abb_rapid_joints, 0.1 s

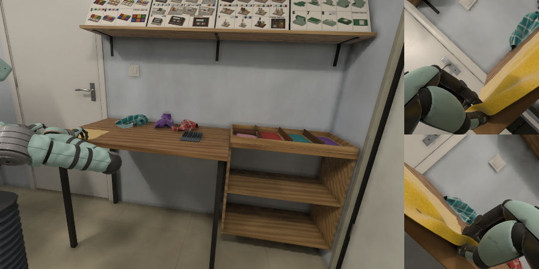R joints 70 51 -48 135 30 -114 110, 596 -111 811, 66 0 -75, 75 0 66, 0, tips 13 35 103, 20 44 105, 3 43 103. L joints 73 53 -51 135 33 -115 114, 597 113 813, 65 0 -76, -76 0 -65, 3, tips 13 -32 104, 18 -47 105, 3 -48 105. Torso joints 54. Base. Camera -320 -871 1158, 95 13 -27, 15 -99 6
T_ROB_R: MoveAbsJ [70.0,50.6,-48.2,135.2,30.3,-114.2,110.3], vmax, fine, tool0;
T_ROB_R: g_MoveTo 0.0;
T_ROB_R: Set_thumb [13.3,34.6,103.1];
T_ROB_R: Set_index [20.0,43.6,104.9];
T_ROB_R: Set_middle [3.5,43.3,103.4];
T_ROB_L: MoveAbsJ [73.1,53.2,-51.3,135.4,32.7,-114.6,114.4], vmax, fine, tool0;
T_ROB_L: g_MoveTo 3.4;
T_ROB_L: Set_thumb [12.6,-31.6,104.2];
T_ROB_L: Set_index [17.9,-47.5,105.5];
T_ROB_L: Set_middle [3.4,-47.6,105.0];
Set_torso [53.7];
Set_base [0.0,0.0,0.0];

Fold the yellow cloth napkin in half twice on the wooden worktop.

T_ROB_R: Set_thumb [15.2,51.0,96.0];
T_ROB_R: Set_index [16.6,32.5,99.6];
T_ROB_R: Set_middle [3.7,41.1,102.3];
T_ROB_L: g_MoveTo 10.1;
T_ROB_L: Set_thumb [12.6,-26.5,104.4];
T_ROB_L: Set_index [17.9,-51.9,105.4];
T_ROB_L: Set_middle [3.4,-51.6,105.2];
